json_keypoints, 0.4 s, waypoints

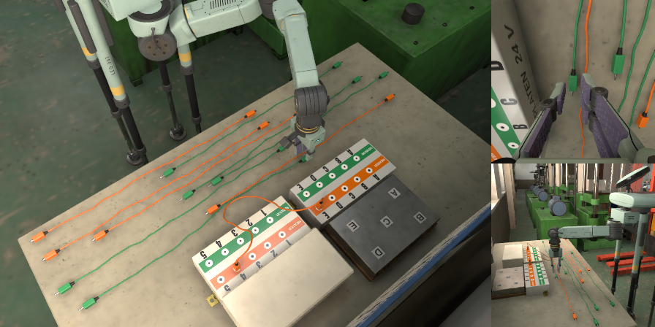R 730 173 53, 1 12 -99, -100 5 0, 21. Base. Camera 1114 -344 1009, -41 32 -86, 60 80 1
{"arm": {"points": [729.3, 158.8, 172.6, 751.0, 171.9, 53.5, 709.7, 173.9, 53.4]}, "base": [0.0, 0.0, 0.000]}

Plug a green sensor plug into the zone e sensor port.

{"arm": {"points": [729.0, 158.3, 143.5, 751.0, 170.8, 24.4, 709.9, 173.9, 24.2]}}
